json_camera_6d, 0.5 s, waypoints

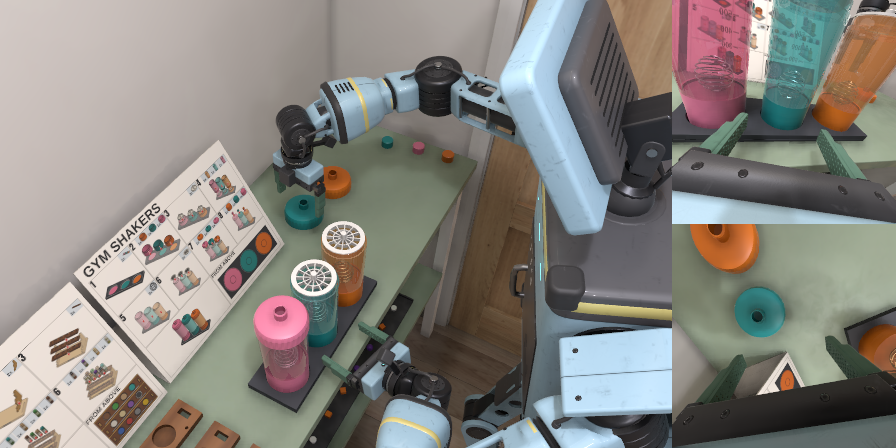R -83 -58 1394, 0 68 74, 75 48 -45, 110. L 21 242 1211, -71 -34 62, 69 -54 49, 96. Base. Camera 1106, 0 -68 -74
{"right": {"position": [-0.083, -0.058, 1.394], "rotation": [0.657, -0.555, 0.510, 0.754, 0.483, -0.446], "gripper": 0.110}, "left": {"position": [0.021, 0.242, 1.211], "rotation": [-0.164, -0.770, -0.616, 0.687, -0.537, 0.490], "gripper": 0.096}, "base": [0.000, 0.000, 0.000]}

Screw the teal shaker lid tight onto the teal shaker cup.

{"right": {"position": [-0.081, -0.071, 1.466], "rotation": [0.257, -0.715, 0.650, 0.966, 0.186, -0.177], "gripper": 0.110}, "left": {"position": [0.021, 0.242, 1.211], "rotation": [-0.164, -0.770, -0.616, 0.686, -0.538, 0.490], "gripper": 0.096}, "base": [0.000, 0.000, 0.000]}
